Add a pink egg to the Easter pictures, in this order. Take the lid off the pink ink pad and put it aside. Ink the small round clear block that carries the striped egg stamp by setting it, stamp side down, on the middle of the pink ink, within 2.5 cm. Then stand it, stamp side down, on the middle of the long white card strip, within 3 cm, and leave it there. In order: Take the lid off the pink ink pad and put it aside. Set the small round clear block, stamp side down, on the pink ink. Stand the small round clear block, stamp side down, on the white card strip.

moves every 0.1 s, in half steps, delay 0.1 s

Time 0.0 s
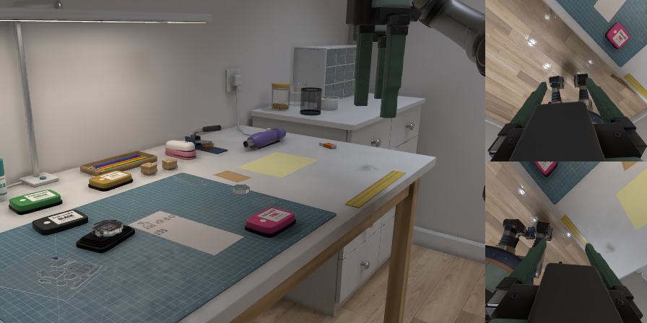C516 R568532494499600500487500599080e617487543 L545524403500600500487500599080e574489343

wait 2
R500502496498502500500
R501504490496506498500
R503506482492512499500e504492498
R502508476490516499500e506490498
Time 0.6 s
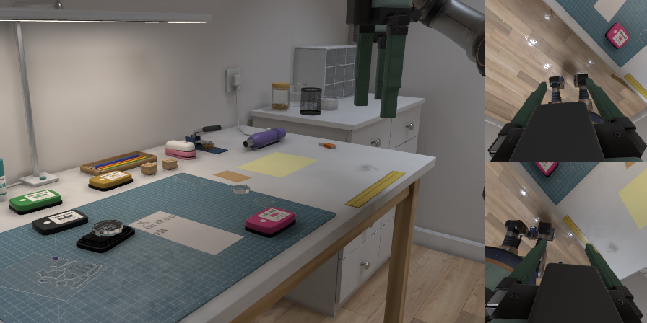C516 R568533492500600498491502600080e617487543 L545524403500600500487500599080e574489343

R504510470488520497500e504490498
R503512462484526495500e504488496
R504512456479532494500e508486495
R504512452477538492500e510486495
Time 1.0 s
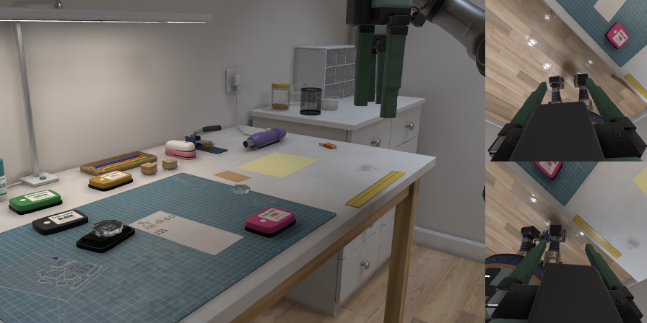C516 R568535485501599487508513599080e618485542 L545524403500600500487500599080e574488343

R504510446473544488500e510486495
R501504438467548487500e512490497
R496490426459550483500e510496499
R489472413446550480500e508506503
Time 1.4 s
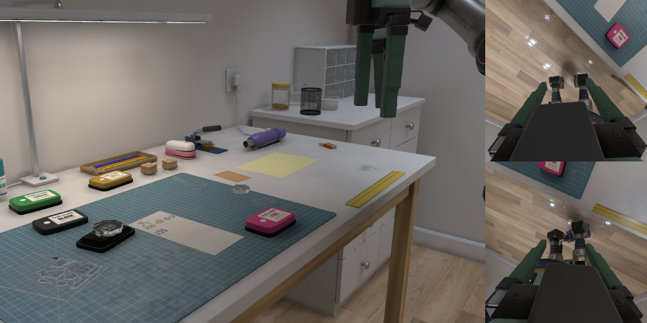C516 R569537472502593465542531585080e620481541 L545524403500600500487500599080e574488343

R477450408436550477500e509516509
R463430411428554476500e507524509
R446414424424558472500e507528511
R427404444421562466500e505530512
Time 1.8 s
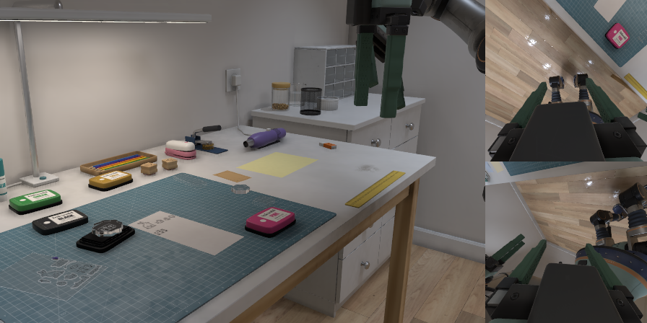C516 R563525453494566425576552540080e622483542 L545524403500600500487500599080e574489343

R409402471423566460500e503528510
R394408500422568454500e501532510
R380422530422572448500e501528508
R374446558423572444500e499532508
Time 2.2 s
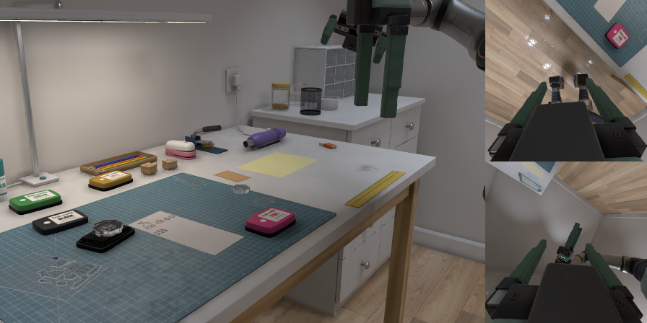C516 R542505449464522409592527470080e622489544 L545524403499600500487500599080e574488343

R374478584427574438500e499532508
R380514604428574429500e496530506
R395552613430572423500
R415590615433572419500
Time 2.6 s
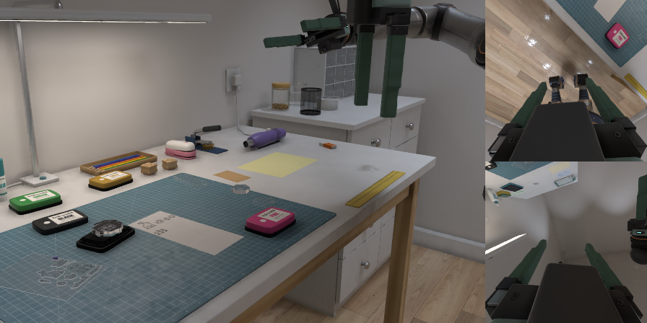C516 R516503469425506434558458430080e622495546 L545524403499600500487500599080e574488342

R440626609437570415500e490534505
R474652596443566412500e490536505
R508666574447560410500e488530503
R530670552446560406500e478534502
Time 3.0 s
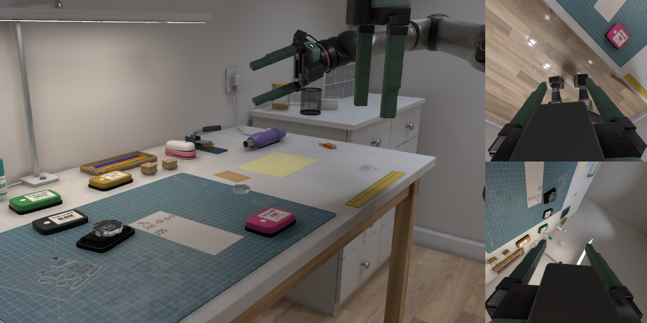C516 R507532491413537468482415451080e620501546 L545524403500600500487500599080e574489342

R524648518447554416500e456554498
R501610486451548434500e435568491
R485580463456542445500e424566482
R486566451464538451500e420550472
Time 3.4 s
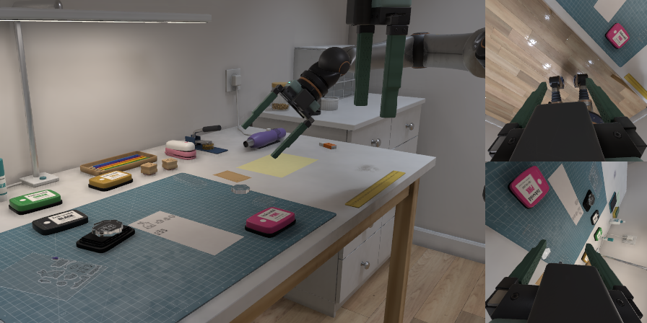C516 R510561493434571477426433503080e611512546 L545524403499600500487500599080e574488343

R491556441470534452500e423542468
R497548438476530456500e425536462
R499538438485526459500e431530459
R499526440491524463500e430516455
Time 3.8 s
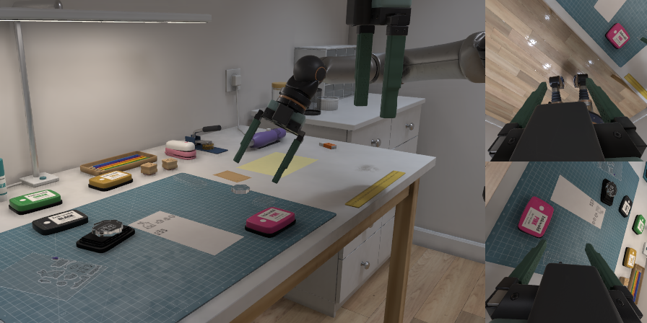C516 R508573480455585474413465534080e595522539 L545524403499600500487500599080e574489343

R502518444495522466500e436510455
R504512450500518472500e444506456
R506508453502516476500e450502458
R507504457504516478500e455494459
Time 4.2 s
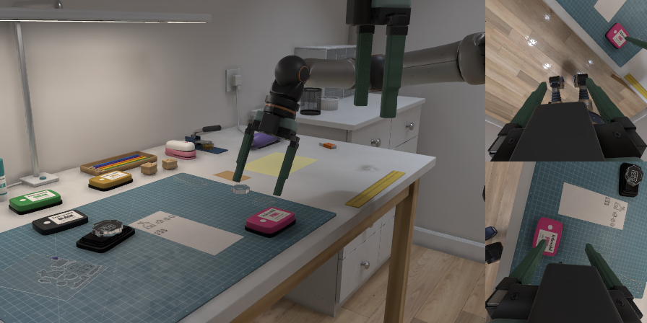C516 R509576468473593476414487549080e581524529 L545524403499600500487500599080e574489343

R507500463504514480500
R506496469505510484500
R506496475507508487500
R504496480507508489500
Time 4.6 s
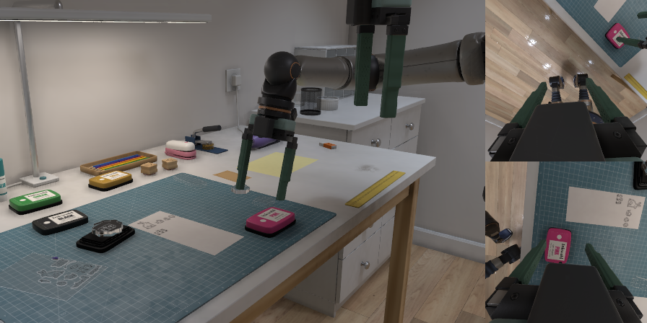C516 R510576461484597482418497557080e572524520 L545524403499600500487500599080e574489343

R505496484505506492500
R503498490504506494500
R502498494
hold
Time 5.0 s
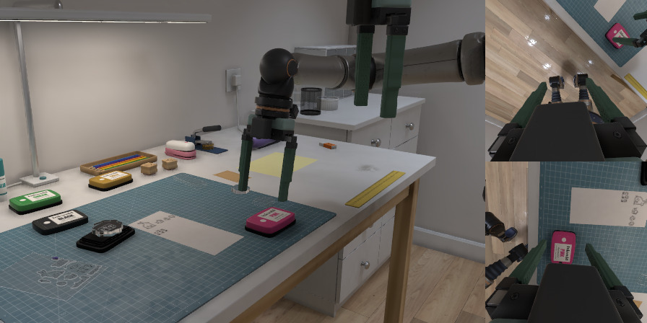C516 R511575457489598486421500561080e568523515 L545524403499600500487500599080e574489343

hold
L489518511502508504500e500500500
L476536520507518507500e500502498
L468544525509526511500e496512498
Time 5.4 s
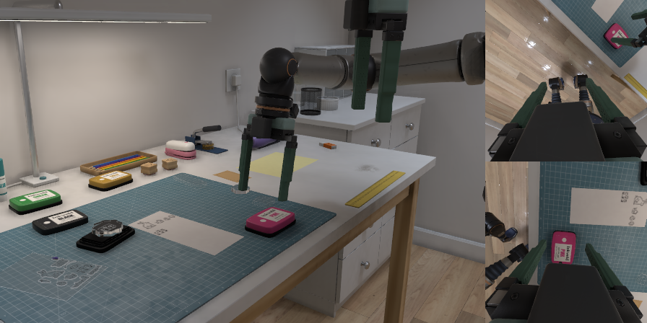C516 R511575457489598486421500561080e568523515 L544527405498600501491499600080e574489343

L466546527509532513500
L468544527511534515500
L470540526511534515500
L472536524511534515500
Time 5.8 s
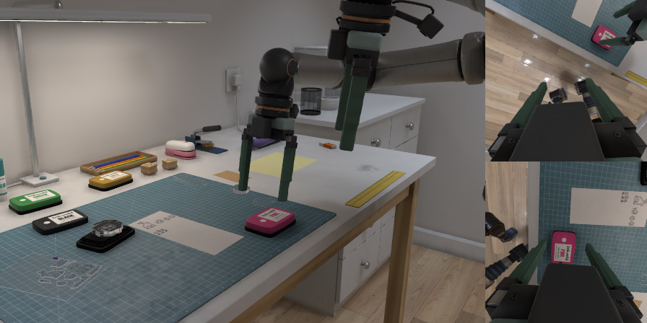C516 R511575457489598486421500561080e568523515 L537536410489599510515492599080e572493342

L474536524511532515500
L476534522511532515500
L476532522511534515500
L476532522511534515500
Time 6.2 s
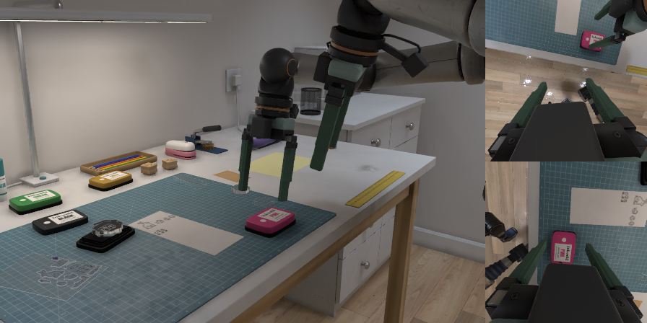C516 R511575457489598486421500561080e568523515 L531544415482596521540488591080e572500340

L478532522511532515500
L478530522511532515500
L478530522511532515500
L478532522511532515500
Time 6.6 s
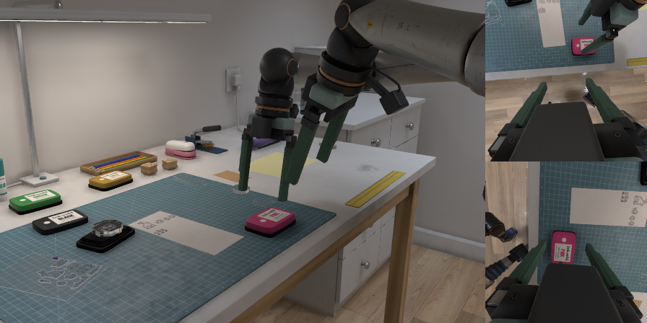C516 R511575457489598486421500561080e568523515 L526551420479592533563487576080e571508338

L480532522511532515500
L480532522511534515500
L480534524511534515500
L480538526511534515500
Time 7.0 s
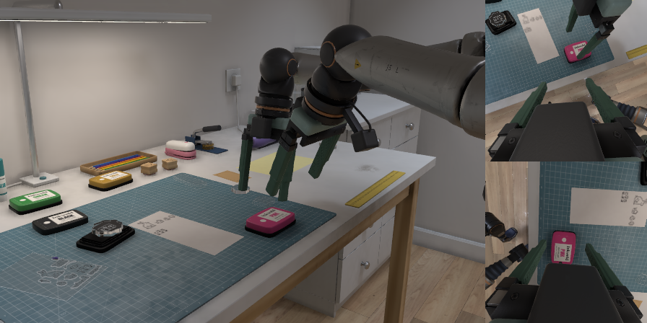C516 R511575457489598486421500561080e568523515 L521558425479586546582489557080e572516338

L480540526509532515500
L478542528509532515500
L480544532511532515500
L485546533509528513500
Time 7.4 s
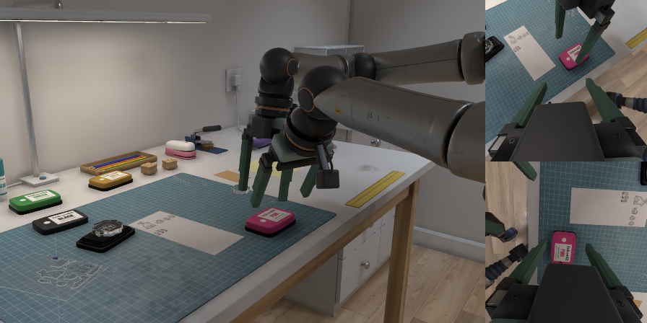C516 R511575457489598486421500561080e568523515 L516567431483580557594495534080e572524341

L490544531507524509500
L495526518504514506500
hold
L500500500
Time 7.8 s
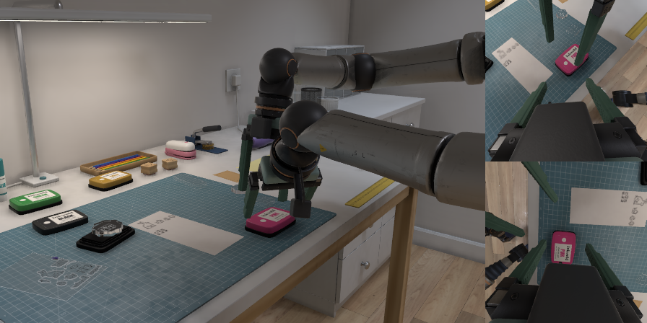C516 R511575457489598486421500561080e568523515 L515574436487577563598500520080e573531348

hold
R502504500 L500504502500500500460
R506520502 L500516506500500500460
R510538505500502498500 L499532514500498500460
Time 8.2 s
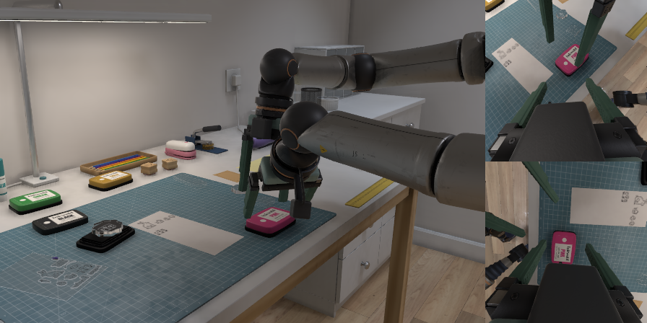C516 R511576457489598486421500561080e568523515 L515575437487577563598500520075e573531348

R511552507e509514507 L500546522500498502460
R508554505e509514507 L500554526500500502460
R504544502 L500548524498500500460
R502530500500500500460 L498536520498500500460
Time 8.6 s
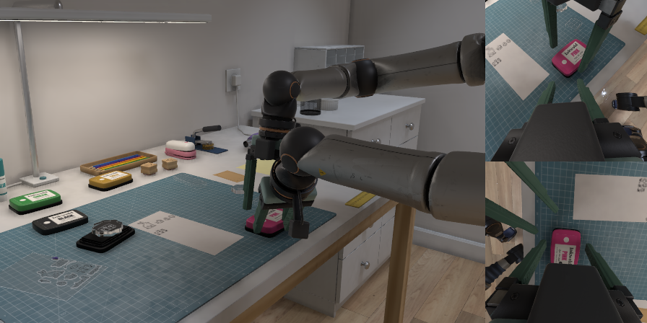C516 R513587458490599486421500561080e570526517 L514585441487577563598500521039e574536353

R502516500500500500460 L497524516500500502465
R500506500500500500460 L497516512
R500500500500500500460 L499508508
R500500500500500500490
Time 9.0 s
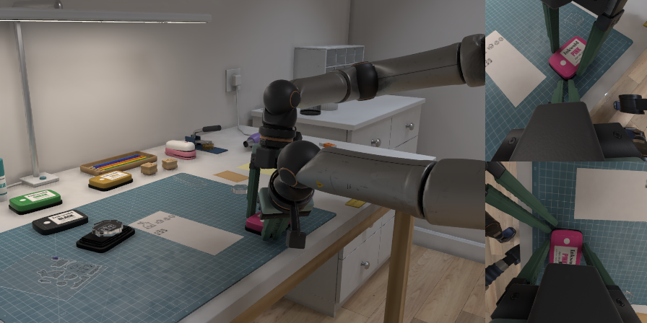C516 R513590459490599486421500561065e570528517 L514590445486577563598501521003e574538358

R500500500500500500490
R500500500500500500490
hold
hold
L500500500
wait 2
L500500502
L498500504
L498500506
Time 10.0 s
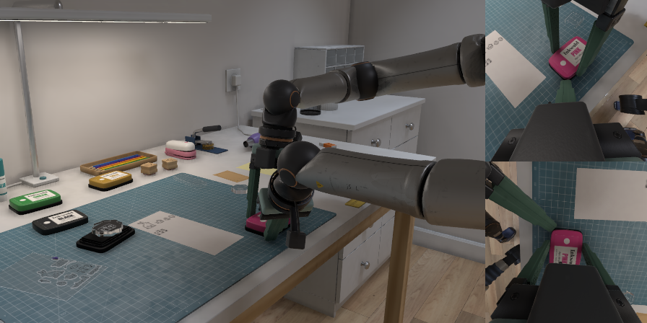C516 R513590459490599486421501561065e570528517 L514590445486577563598501521000e574538358

L499500508
R500500500 L500500500
hold
hold
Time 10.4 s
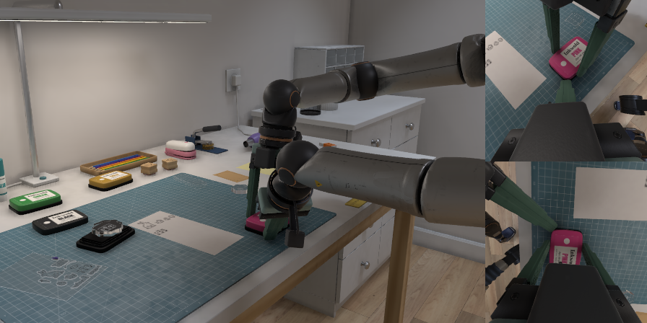C516 R513590459490599486421500562065e570528517 L514590445486577563598501521000e574538359

hold
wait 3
R500496500 L502500500
R500492500
R500486500 L500502500
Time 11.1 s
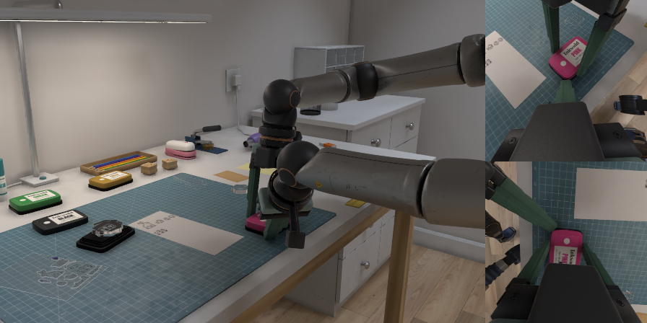C516 R513589459490599486421501561065e570528517 L514590445486577563598501521000e574538359

R500482500
R500478500
R500478500
R500476500
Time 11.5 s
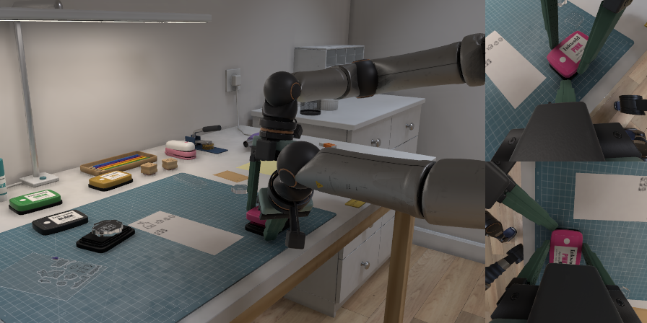C516 R513585459490599486421501561065e570526517 L514590445486577563598501521000e574538359

R500476502
R500486502
R500496500
hold
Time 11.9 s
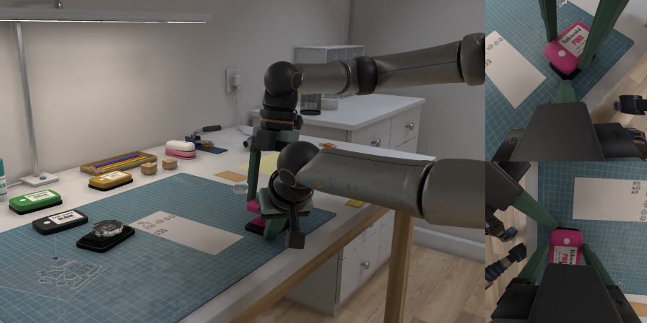C516 R513581459490599486421501561065e570525517 L514590445486577563598501521000e574538359

hold
R485500511500504500500 L504494480500500498514
R468500525500510500500 L510486455500500498540
R451498536500518500500 L512470429500500500540
R439496543500526502500 L515458415500500500540
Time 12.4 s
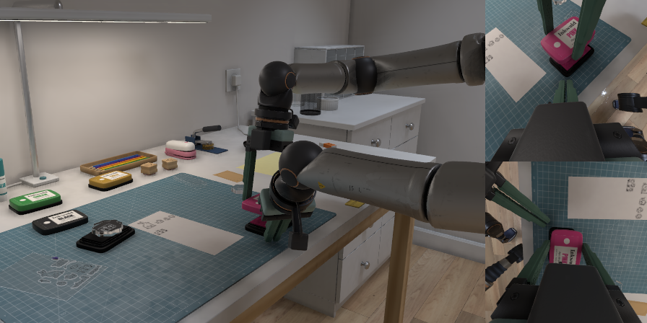C516 R510581461490599487423501564065e569525517 L515589440487577563598500521007e574538353

R434496549500530502500 L513452409500500500540
R434500549500532502500 L511450415500500500540e516478419
R436514547500530502500 L511458433500500500540e515478437
R443530543502524502500 L508470453500502500536
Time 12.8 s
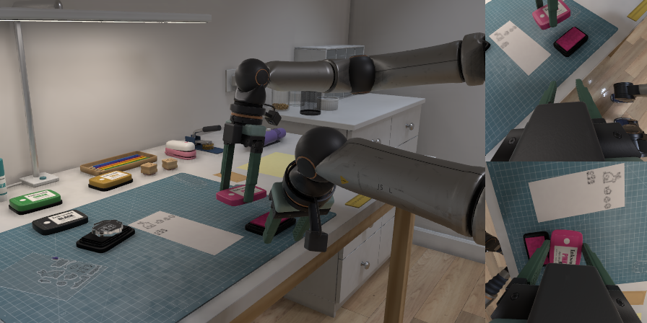C516 R497581471487598489438501579065e567524513 L518579422486577562598501521043e577535334

R464540529502514502500 L504486478500502498500
R485544511
R498536502 L500500500
R500524500
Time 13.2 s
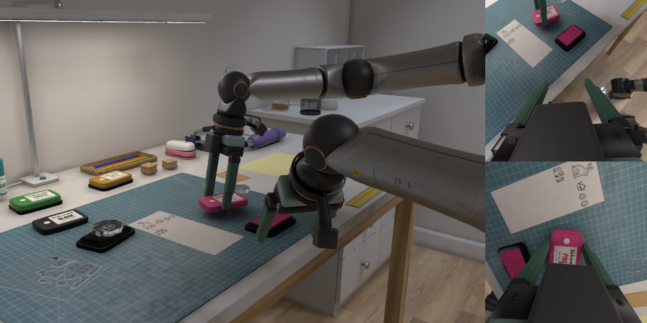C516 R489589478485598491448500586065e564526508 L519575416486577562598500521079e579533329

R500512500
R500504500500500498514
R500502500500500500513
R500500500
